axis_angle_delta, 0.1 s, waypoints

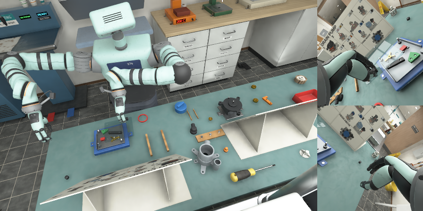R 528 -319 153, 0 0 -100, 99 17 0, 35, tips 12 16 105, 18 63 105, 3 63 106. L 457 -16 107, 5 -2 -100, -99 -13 -5, 6, tips 12 -29 104, 18 -47 106, 2 -47 105. Base. Camera 973 164 738, -67 0 -74, 9 99 -8

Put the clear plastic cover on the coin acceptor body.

right position: 0.0 0.1 0.1; gripper: 3.4; thumb: 0.0 0.0 0.0; index: 0.0 0.0 0.0; middle: 0.0 0.0 0.0
left position: -0.8 -4.1 -0.2; rotation: 0.42 0.72 0.55 4.1; gripper: 0.0; thumb: 0.3 -3.2 -1.7; index: -0.3 2.5 -1.3; middle: 0.2 1.1 -0.6
base: 0.0 0.0 0.0
